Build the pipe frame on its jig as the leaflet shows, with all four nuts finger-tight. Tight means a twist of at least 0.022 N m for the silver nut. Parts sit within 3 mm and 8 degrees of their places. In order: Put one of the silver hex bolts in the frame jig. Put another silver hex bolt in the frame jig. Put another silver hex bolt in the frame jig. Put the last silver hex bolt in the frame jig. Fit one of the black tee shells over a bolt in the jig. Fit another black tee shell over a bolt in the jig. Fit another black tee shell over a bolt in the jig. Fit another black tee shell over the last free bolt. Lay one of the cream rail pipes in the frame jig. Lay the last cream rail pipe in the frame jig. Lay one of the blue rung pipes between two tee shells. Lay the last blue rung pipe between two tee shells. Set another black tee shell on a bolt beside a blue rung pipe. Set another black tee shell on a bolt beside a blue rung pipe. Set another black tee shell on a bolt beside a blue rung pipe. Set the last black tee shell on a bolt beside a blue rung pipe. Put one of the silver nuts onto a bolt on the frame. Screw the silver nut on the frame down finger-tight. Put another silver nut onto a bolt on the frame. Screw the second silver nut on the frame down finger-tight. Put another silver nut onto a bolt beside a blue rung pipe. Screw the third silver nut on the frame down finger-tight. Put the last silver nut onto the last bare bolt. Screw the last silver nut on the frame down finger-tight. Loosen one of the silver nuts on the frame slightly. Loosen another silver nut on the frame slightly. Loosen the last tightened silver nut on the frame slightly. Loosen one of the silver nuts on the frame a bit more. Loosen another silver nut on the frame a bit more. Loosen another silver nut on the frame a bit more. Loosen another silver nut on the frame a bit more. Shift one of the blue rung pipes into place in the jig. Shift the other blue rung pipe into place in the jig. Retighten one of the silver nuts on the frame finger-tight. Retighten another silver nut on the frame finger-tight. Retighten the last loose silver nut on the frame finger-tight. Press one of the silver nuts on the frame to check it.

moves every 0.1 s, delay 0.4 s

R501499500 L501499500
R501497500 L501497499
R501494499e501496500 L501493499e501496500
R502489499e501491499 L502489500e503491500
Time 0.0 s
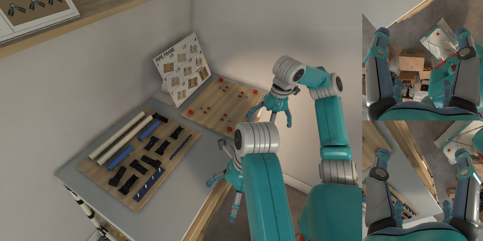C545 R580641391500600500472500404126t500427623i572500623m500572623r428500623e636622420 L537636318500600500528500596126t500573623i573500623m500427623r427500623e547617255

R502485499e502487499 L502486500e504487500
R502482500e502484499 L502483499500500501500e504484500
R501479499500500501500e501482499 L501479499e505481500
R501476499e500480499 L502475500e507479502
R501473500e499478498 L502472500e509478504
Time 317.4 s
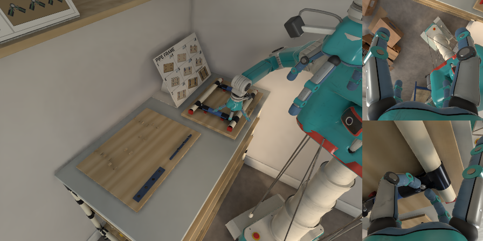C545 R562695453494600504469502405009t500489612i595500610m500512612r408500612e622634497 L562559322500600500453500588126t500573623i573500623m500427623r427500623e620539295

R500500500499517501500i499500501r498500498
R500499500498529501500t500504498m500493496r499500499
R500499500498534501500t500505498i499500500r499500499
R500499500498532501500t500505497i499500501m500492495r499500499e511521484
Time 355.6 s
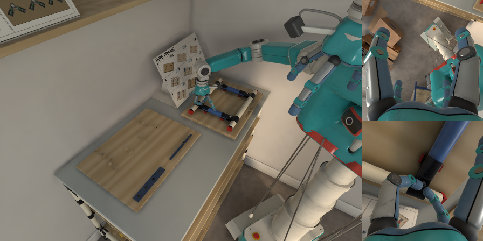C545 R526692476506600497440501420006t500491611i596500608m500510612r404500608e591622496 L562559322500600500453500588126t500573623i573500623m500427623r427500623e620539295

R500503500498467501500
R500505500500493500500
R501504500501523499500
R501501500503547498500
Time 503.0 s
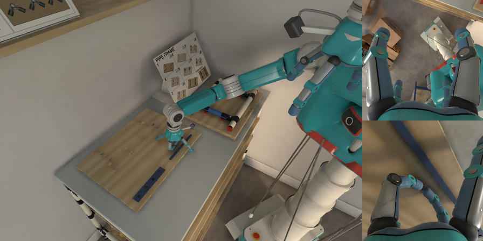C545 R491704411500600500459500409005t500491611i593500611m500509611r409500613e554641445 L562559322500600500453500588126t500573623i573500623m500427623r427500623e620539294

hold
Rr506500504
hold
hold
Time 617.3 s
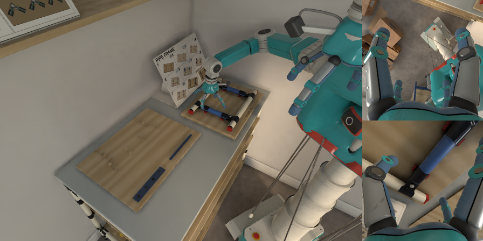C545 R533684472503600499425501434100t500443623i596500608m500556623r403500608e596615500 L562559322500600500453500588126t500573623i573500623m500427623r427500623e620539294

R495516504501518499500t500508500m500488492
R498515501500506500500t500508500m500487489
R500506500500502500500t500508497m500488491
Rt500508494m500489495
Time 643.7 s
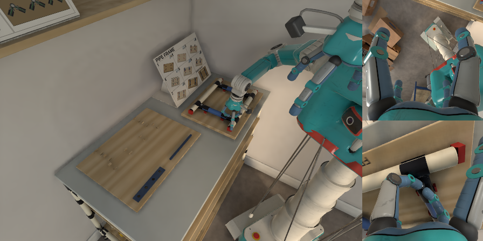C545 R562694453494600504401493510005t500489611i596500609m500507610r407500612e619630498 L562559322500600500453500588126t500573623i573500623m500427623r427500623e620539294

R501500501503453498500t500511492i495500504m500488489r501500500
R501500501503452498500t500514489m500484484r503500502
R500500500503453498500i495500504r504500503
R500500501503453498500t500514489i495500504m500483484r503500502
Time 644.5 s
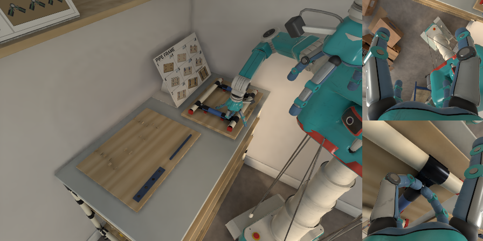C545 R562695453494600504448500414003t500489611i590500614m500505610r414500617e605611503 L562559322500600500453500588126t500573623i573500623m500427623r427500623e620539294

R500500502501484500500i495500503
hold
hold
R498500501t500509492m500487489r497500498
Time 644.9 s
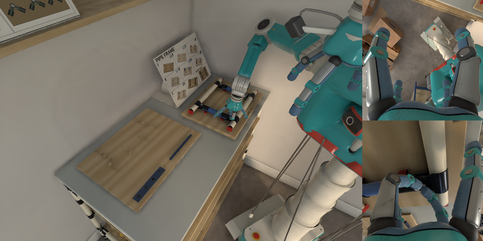C545 R562695453494600504508504400003t500490611i584500618m500506610r418500620e597601503 L562559322500600500453500588126t500573623i573500623m500427623r427500623e620539294

R498499501t500503498i501500500m500496497r499500499
Rt500499500m500501500r499500500
R499498501500500500500t500497500i501500499m500502500
Rt500496500m500504500
Rt500495500i502500498m500504500
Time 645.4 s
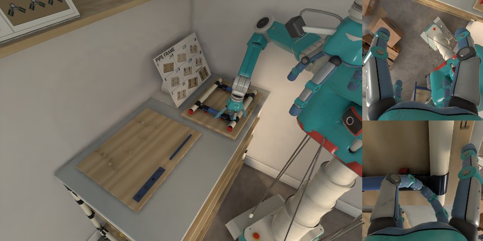C545 R562695453494600504512505401003t500490611i580500620m500506610r419500620e596600503 L562559322500600500453500588126t500573623i573500623m500427623r427500623e620539294

Rt500495500i505500497m500506500r497500498
Rt500496501
R500499500499503500500t500499501r495500497
R501498500498519501500t500502501i507500495m500502501r491500494e510511501
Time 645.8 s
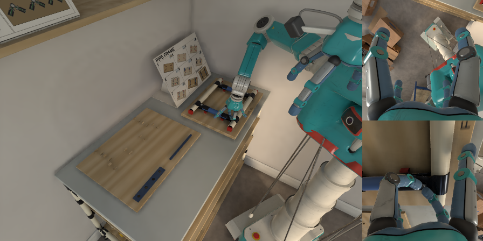C545 R562694453494600504512505401008t500487610i579500621m500508610r419500620e596600503 L562559322500600500453500588126t500573623i573500623m500427623r427500623e620539294

R502497500498537501500
R502497501498545501500t500502500
R501498500497546502500i509500493r496500496
R500500500497546502500r496500497
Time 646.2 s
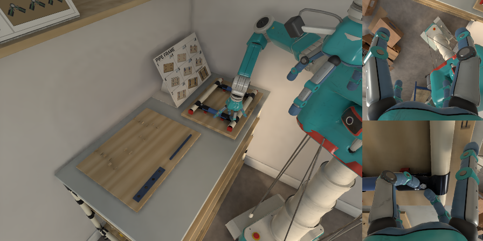C545 R562694453494600504506504400016t500484611i584500618m500513610r415500617e598602503 L562559322500600500453500588126t500573623i573500623m500427623r427500623e620539294

R500500500498542502500
R500500500499526501500
Ri502500498r497500497
R500498500500501500500i502500498r497500497
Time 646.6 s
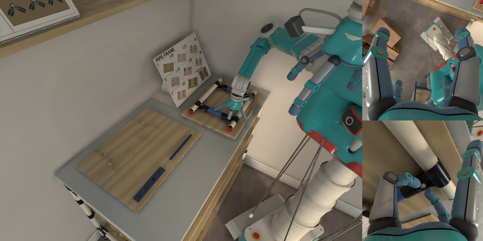C545 R562694453494600503442499418015t500486611i590500614m500514611r409500613e607612504 L562559322500600500453500588126t500573623i573500623m500427623r427500623e620539295

Rr497500497
Rt500504500m500496500
R501500500t500505500m500495500
R501501500t500505500m500495500
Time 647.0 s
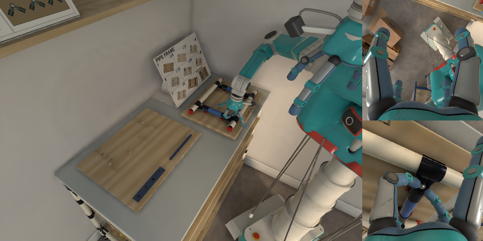C545 R562695453494600504420498441015t500486611i595500610m500514611r407500612e610616503 L562559322500600500453500588126t500573623i573500623m500427623r427500623e620539295

R500500500500499500500t500505500m500495500
R500499500500498500500t500500499m500499500
R500499501500498500500t500503497i501500499m500495496r497500497
R500500501500495500500i499500500m500494495r498500499
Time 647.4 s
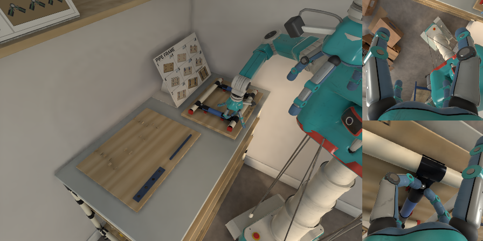C545 R562695453494600504420498441008t500490611i594500610m500511611r408500612e610617503 L562559322500600500453500588126t500573623i573500623m500427623r427500623e620539294

R500499500501483500500t500504498i499500501m500494496r499500499
R500499500502471499500i499500501r501500500
R500499500502466499500t500505498i499500500m500493496r502500501e488484502
R500499501502465499500t500505497i499500501m500492495r505500504
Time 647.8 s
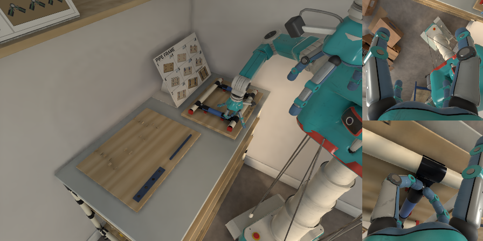C545 R562695453494600504421498438005t500491611i594500611m500509611r408500612e609616503 L562559322500600500453500588126t500573623i573500623m500427623r427500623e620539294

R500499501502465498500t500506496i498500501m500491494r505500503
R500500500502465498500i495500503m500490493r506500504
R500499500502465499500t500507495i496500503m500489493r505500503
R501499501502465499500i494500504m500489492r505500503
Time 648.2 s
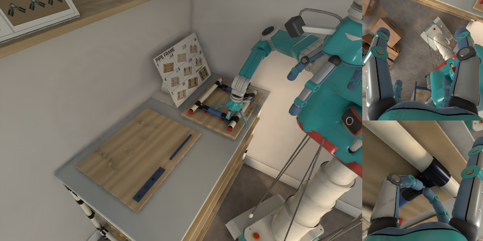C545 R562695453494600504454500411005t500491611i591500613m500509611r409500613e604609504 L562559322500600500453500588126t500573623i573500623m500427623r427500623e620539294

R500499500502465499500t500508494i494500504m500488491r505500503
R500499500502468499500i495500503m500487491r505500503
R499500500501480499500t500509493i496500502m500487490r505500503
Ri496500502r505500502
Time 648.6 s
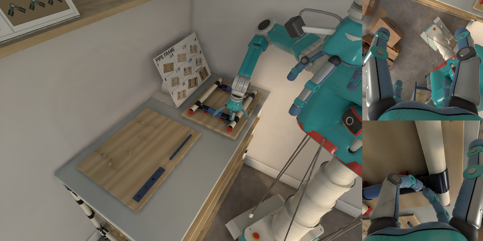C545 R562695453494600504507504400005t500491611i587500616m500509611r415500617e596600503 L562559322500600500453500588126t500573623i573500623m500427623r427500623e620539294

hold
Ri495500502r503500501
R498500500t500507495i497500502m500490493r501500501
Rt500503498i499500501m500497498r499500500
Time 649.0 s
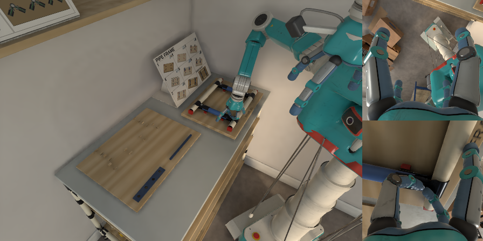C545 R563695453495600504542506410005t500491611i582500619m500509611r421500620e592596501 L562559322500600500453500588126t500573623i573500623m500427623r427500623e620539294

R498499500t500499500i501500500m500501500
R498499500500500501500t500497500m500503500
R498498500t500496500m500504500
Rt500495500i499500500m500505500
Rm500505501
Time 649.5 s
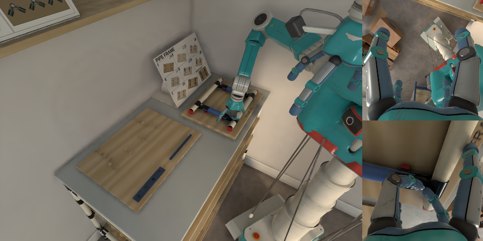C545 R563695453495600504542505409005t500491611i582500619m500509611r423500621e592596501 L562559322500600500453500588126t500573623i573500623m500427623r427500623e620539294

Rt500495501i500500499m500505501
Rt500497501i499500501
R500497501500500500500i498500501m500501500
R500486501499500498500m500499500e495482497
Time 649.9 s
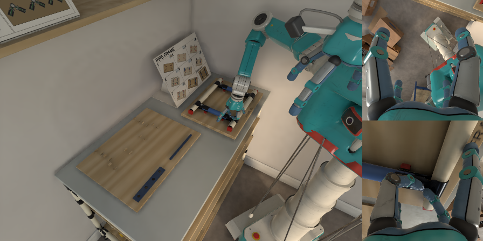C545 R562694453494600503542505409012t500487610i583500618m500512610r423500621e592595501 L562559322500600500453500588126t500573623i573500623m500427623r427500623e620539294

R501476502497502496500e493464495
R507477508497510497500t500501500i504500498r493500496e513477502
R512484515499518499500i509500495m500500501r488500493e536499512
R514487521499522499500i510500493r486500492e545508513
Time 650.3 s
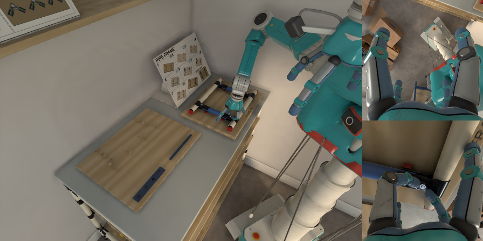C545 R562692454495600503542505409017t500485611i582500619m500515610r423500621e591592501 L562559322500600500453500588126t500573623i573500623m500427623r427500623e620539294

R516488525499526500500i509500493r488500492e556517511
R520491530500533501500i504500497r492500494e575532508
R523493534501538502500i504500497r495500496e584543499
R527496539500544502500r497500497e582544486
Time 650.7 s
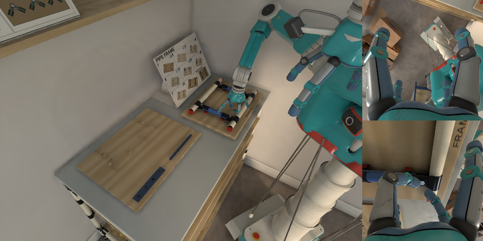C545 R566684459499600500520501402015t500486611i590500614m500514611r413500616e603588504 L562559322500600500453500588126t500573623i573500623m500427623r427500623e620539294

R530499544500549502500i503500497r498500498e577542475
R531501546500551502500i503500497e568545465
R530502546499551503500r497500497e556555455
R530506545499550503500i502500498e539564447
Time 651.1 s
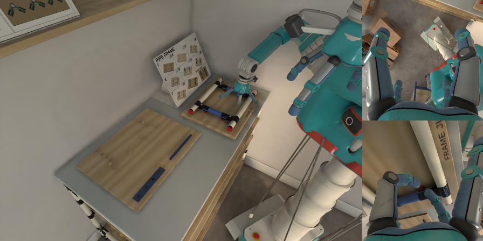C545 R576682475497600501463500407015t500486611i593500611m500514611r404500609e638604505 L562559322500600500453500588126t500573623i573500623m500427623r427500623e620539294

R530511542499548502500e521561448
R522517529499533501500e507540465
R511522513500516501500i502500498
R503515505501506500500
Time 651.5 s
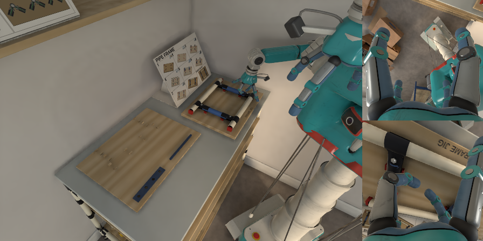C545 R588683496494600503408496460015t500486611i593500611m500514611r406500611e663627486 L562559322500600500453500588126t500573623i573500623m500427623r427500623e620539294

R500505501i504500496
hold
hold
hold
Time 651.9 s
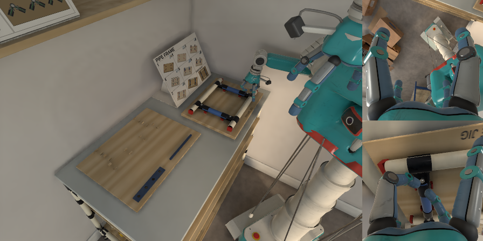C545 R595691504494600503400495492015t500486611i592500613m500514611r406500610e665639476 L562559322500600500453500588126t500573623i573500623m500427623r427500623e620539294

hold
Ri506500495r494500495
hold
Ri506500495r495500495
Ri505500495r499500499
hold
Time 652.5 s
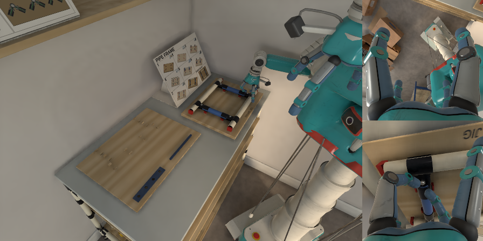C545 R595692504494600504400495492015t500486611i592500612m500514611r406500610e665639476 L562559322500600500453500588126t500573623i573500623m500427623r427500623e620539294

Ri501500499
hold
hold
hold
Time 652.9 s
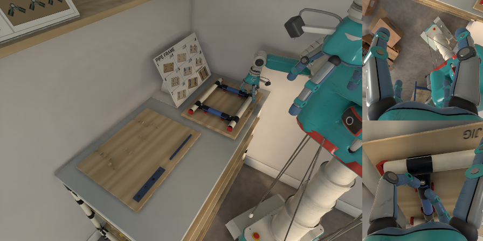C545 R595691504494600504400495492015t500486611i598500607m500514611r401500606e665639476 L562559322500600500453500588126t500573623i573500623m500427623r427500623e620539294

R500505501
R499510501
R500507500
R501502500
R501500500
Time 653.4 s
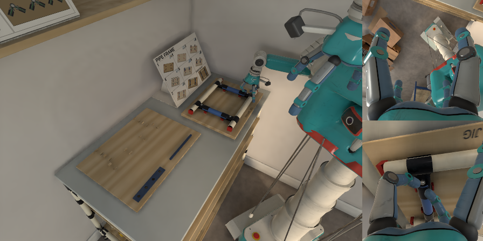C545 R595693504494600504400495492015t500486611i599500606m500514611r402500606e665639476 L562559322500600500453500588126t500573623i573500623m500427623r427500623e620539294

hold
Rt500504500i498500502m500497501r502500502
Rt500505500m500496501
Rt500505500i498500502m500496501
R501500501500499500500t500505500m500496501
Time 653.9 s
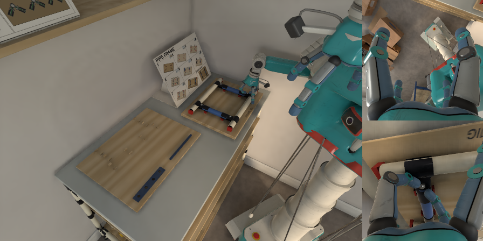C545 R594694504494600504400495492014t500486611i599500606m500513610r402500606e665640475 L562559322500600500453500588126t500573623i573500623m500427623r427500623e620539294

R501500501500498500500t500503500m500496501
R501500500500498500500t500500499m500496501
R500500500500495500500t500501499m500499500
R500500500501479499500t500505496i498500501m500495496r501500501e500501500
